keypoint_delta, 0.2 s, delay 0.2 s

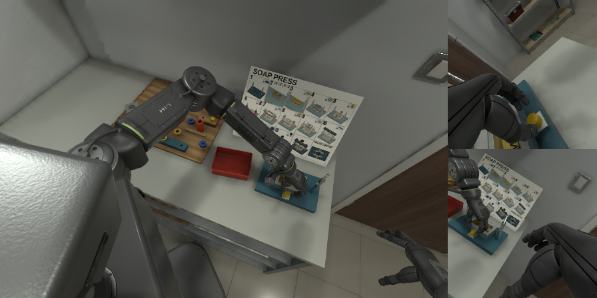R 376 503 51, -21 96 19, 31 -12 94, 81, tips 13 -10 103, 18 89 104, 3 90 105, -11 90 102, -24 88 86. L 259 684 275, -2 100 -3, -93 0 38, 29, tips 12 -18 105, 20 -60 106, 5 -60 105, -9 -35 53, -18 -32 49. Base. Camera 753, 3 83 55, 100 -4 0

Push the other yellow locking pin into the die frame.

R500500500t500500500 L482493501503499498495499501t500500500i500500500m500500500r500501502l500500501 B500500500
